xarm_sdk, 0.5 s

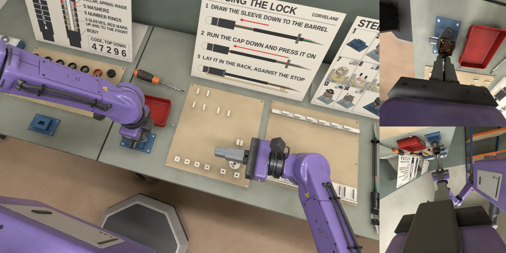R 397 -231 186, -8 97 -21, -100 -8 0, 0. L 398 7 94, 0 0 -100, 100 8 0, 8. Base. Camera 218 -217 787, 34 13 -93, 34 -94 0
right.set_servo_cartesian([396.9, -231.3, 185.9, -179.0, 77.8, -84.4])
right.set_gripper_position(0)
left.set_servo_cartesian([397.9, 7.2, 94.5, 179.9, 0.0, 94.5])
left.set_gripper_position(72)
base.move(0.0, 0.0, 0.0)

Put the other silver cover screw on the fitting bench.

right.set_servo_cartesian([397.0, -231.3, 185.8, -179.1, 77.8, -84.5])
left.set_servo_cartesian([415.3, 11.8, 115.3, 179.9, 0.0, 94.5])
left.set_gripper_position(0)
base.move(0.1, 0.1, 0.0)
